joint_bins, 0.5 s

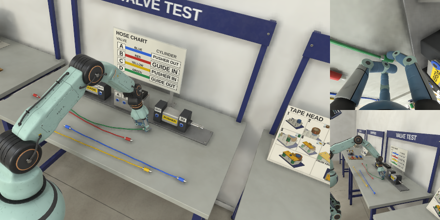R joints 9 48 81 -21 35 66, 608 -154 16, 16 -25 -96, 51 -81 30, 18, tips 0 19 121, 11 6 148, -16 8 150. Torso joints 291. Base. Camera -435 -690 1032, 74 30 -60, 45 -89 11

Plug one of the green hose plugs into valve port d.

128 127 128 128 129 127 0 128 128 127 120 127 123 128 128 128 128 128 128 128
